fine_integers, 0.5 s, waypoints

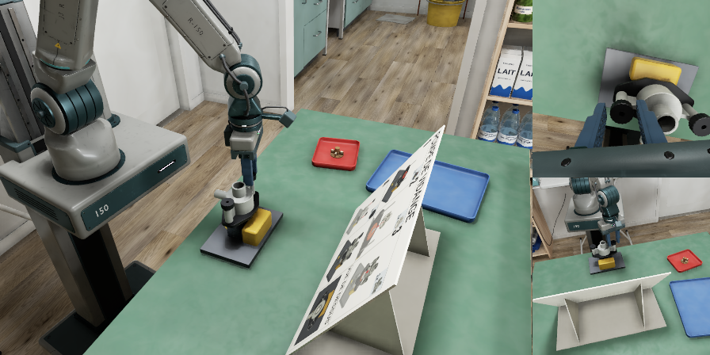R 417 154 136, 0 0 -100, 42 -91 0, 35. Camera 891 -442 674, -48 66 -59, 83 56 -4
41700,15375,13598,30625,6829,14,3528

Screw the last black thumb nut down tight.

41709,15328,13576,30621,6839,13,28
